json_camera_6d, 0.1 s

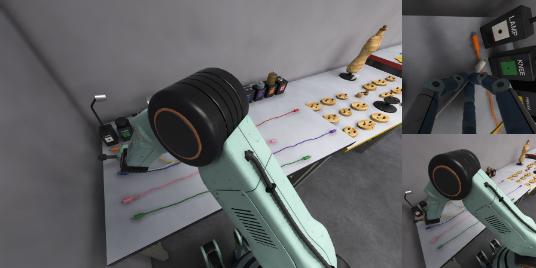R -324 84 690, -50 1 87, 43 -86 26, 3, tips 0 -9 147, 7 4 147, -9 6 148. Base. Camera 593, 0 -67 -75
{"arm": {"position": [-0.324, 0.084, 0.690], "rotation": [-0.752, -0.504, -0.425, 0.432, -0.863, 0.261], "gripper": 0.003, "thumb": [0.000, -0.009, 0.147], "index": [0.007, 0.004, 0.147], "middle": [-0.009, 0.006, 0.148]}, "base": [0.000, 0.000, 0.000]}

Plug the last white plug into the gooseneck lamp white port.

{"arm": {"position": [-0.319, 0.089, 0.687], "rotation": [-0.755, -0.485, -0.442, 0.403, -0.874, 0.270], "gripper": 0.000, "thumb": [0.000, -0.008, 0.147], "index": [0.007, 0.004, 0.146], "middle": [-0.007, 0.004, 0.147]}, "base": [0.000, 0.000, 0.000]}
